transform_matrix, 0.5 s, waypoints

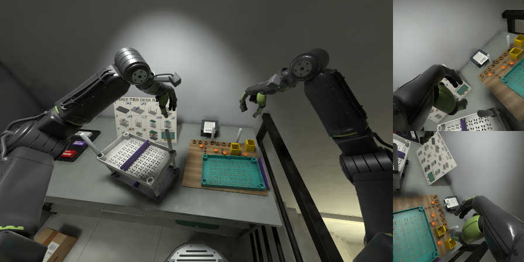R 543 -215 386, 0 0 -100, 82 57 0, 35, tips 15 22 124, 24 72 125, 6 72 125, -10 40 66, -21 39 59. L 544 107 387, 0 0 -100, -96 30 0, 36, tips 15 -21 124, 24 -72 126, 6 -72 125, -10 -40 66, -21 -39 60. Base. Head 0 43. Camera 107 -3 687, 73 0 -68, 0 -100 0
right matrix: -0.571 0.821 0.000 0.543 0.821 0.571 0.004 -0.215 0.003 0.002 -1.000 0.386; gripper: 0.035; thumb: 0.015 0.022 0.124; index: 0.024 0.072 0.125; middle: 0.006 0.072 0.125; ring: -0.010 0.040 0.066; little: -0.021 0.039 0.059
left matrix: -0.295 -0.955 -0.001 0.544 -0.955 0.295 0.000 0.107 0.001 0.001 -1.000 0.387; gripper: 0.036; thumb: 0.015 -0.021 0.124; index: 0.024 -0.072 0.126; middle: 0.006 -0.072 0.125; ring: -0.010 -0.040 0.066; little: -0.021 -0.039 0.060
base: 0.000 0.000 0.000
head: 0.000 0.749

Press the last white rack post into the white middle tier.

right matrix: -0.571 0.821 0.000 0.545 0.821 0.571 0.002 -0.213 0.002 0.001 -1.000 0.386; middle: 0.006 0.073 0.125; ring: -0.010 0.041 0.065; little: -0.022 0.039 0.059
left matrix: -0.295 -0.955 -0.001 0.546 -0.955 0.295 -0.001 0.109 0.002 0.001 -1.000 0.387; index: 0.024 -0.072 0.125; little: -0.021 -0.039 0.059
base: 0.022 -0.082 0.066
head: 0.002 0.749
